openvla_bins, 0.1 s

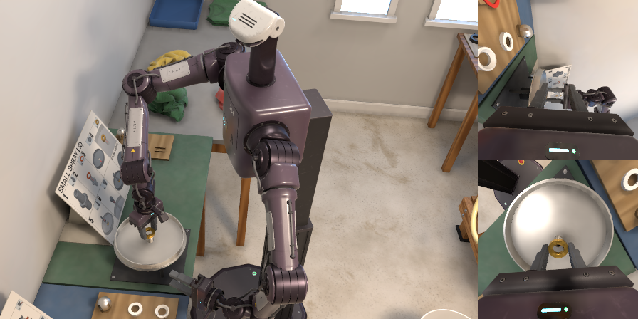R -302 239 1680, -5 72 70, -60 53 -59, 38. L -195 359 1512, -89 -35 30, 5 -72 -69, 41. Base. Camera 1476, 5 -72 -69

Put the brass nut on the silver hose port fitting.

129 131 130 128 128 128 0 128 128 128 128 128 128 95 128 128 128
